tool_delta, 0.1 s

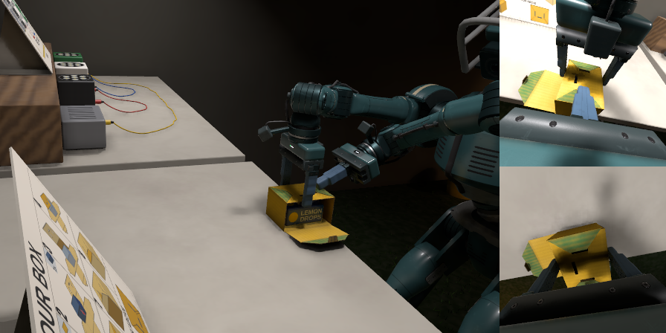R 137 404 924, 0 100 0, -40 0 91, 89. L 194 388 948, -82 44 -36, -40 0 92, 0. Base. Camera 474, 3 36 93, 100 -9 0

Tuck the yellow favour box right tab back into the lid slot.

R500500500500500500511 L500500500500500500501 B500500500
